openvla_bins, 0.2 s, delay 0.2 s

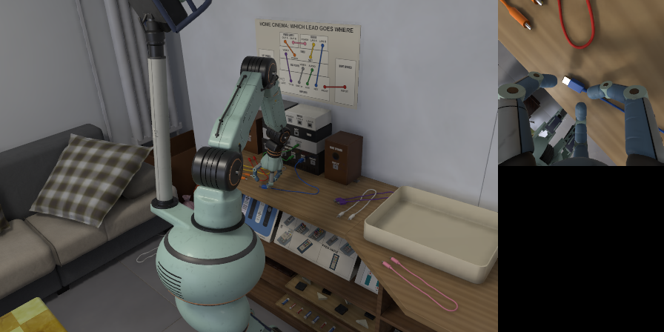R 80 76 1819, -15 83 54, 89 35 -29, 41, tips 0 -47 141, 16 10 133, -16 10 133. Base. Camera 923, -7 -89 -45

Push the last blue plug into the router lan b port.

129 133 131 128 127 128 73 128 128 128 128 128 128 128 128 128 128 128 128
